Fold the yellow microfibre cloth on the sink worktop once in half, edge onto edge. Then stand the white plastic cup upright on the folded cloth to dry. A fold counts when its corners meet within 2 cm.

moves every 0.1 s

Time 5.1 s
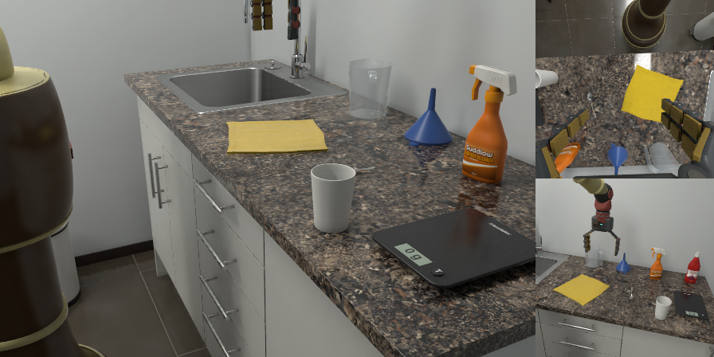C524 R502546539499600500459500591132e406432537

R498498501500500500460
R494505502500505500460
R487516505500513500460
R480527508500518499500
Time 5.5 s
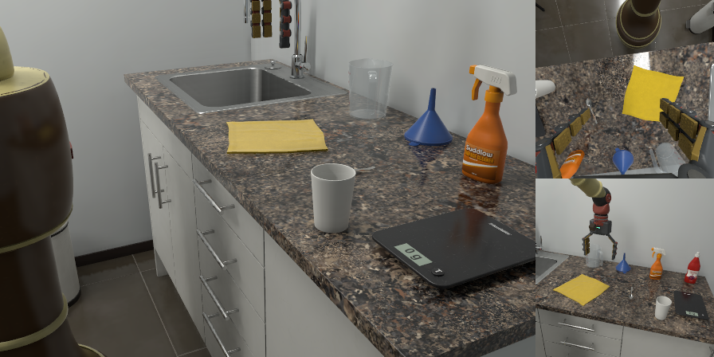C524 R499551540499600500471500596125e406432538

R475534510500518499460
R471538510500518500460
R471540510500519500460
R472540510500519499460
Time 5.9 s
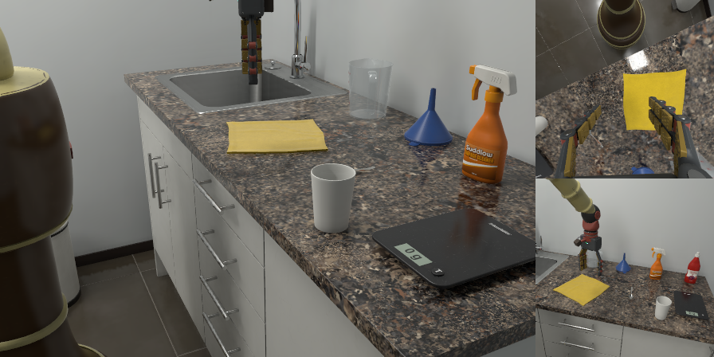C524 R487569544500600500500500600092e404433540

R472540510500518499460
R474537509501517500460
R479532507501516500460
R484525505500511500460
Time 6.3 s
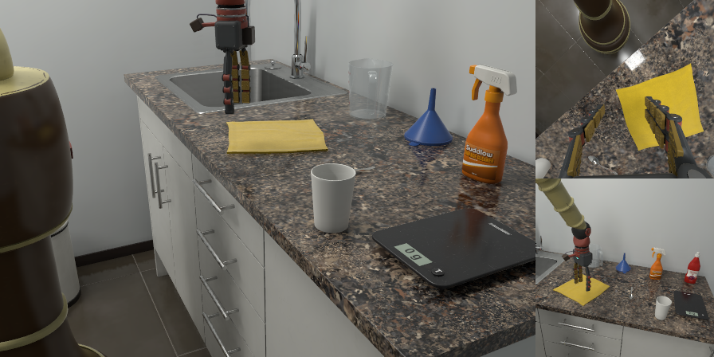C524 R478583548500600500523500597081e406437542

R488519504500504500464
R493511503
R496504501
hold
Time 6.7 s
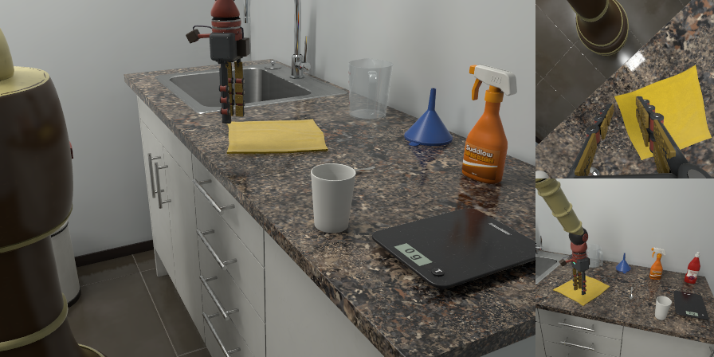C524 R475590549500600500527500596045e408439543

hold
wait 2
R499498500
R499497500
hold
